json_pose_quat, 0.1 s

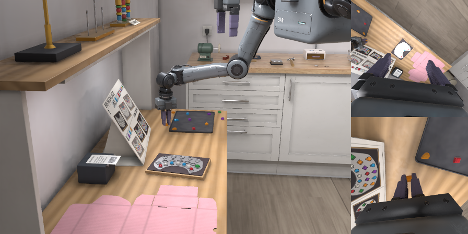R 427 -479 65, 0 -1 -100, -100 -3 0, 14. L 315 -56 539, 0 0 -100, 0 100 0, 94. Base. Camera 917 1258 709, -28 -90 -32, -95 30 -1
{"right": {"position": [0.427, -0.479, 0.065], "rotation": [0.002, 0.717, -0.697, 0.001], "gripper": 0.014}, "left": {"position": [0.315, -0.056, 0.539], "rotation": [0.001, 0.000, -1.000, -0.001], "gripper": 0.094}, "base": [0.000, 0.000, 0.000]}

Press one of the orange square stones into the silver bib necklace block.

{"right": {"position": [0.427, -0.413, 0.067], "rotation": [-0.002, 0.730, -0.684, 0.001], "gripper": 0.000}, "left": {"position": [0.316, -0.057, 0.539], "rotation": [0.000, 0.000, -1.000, 0.000]}}
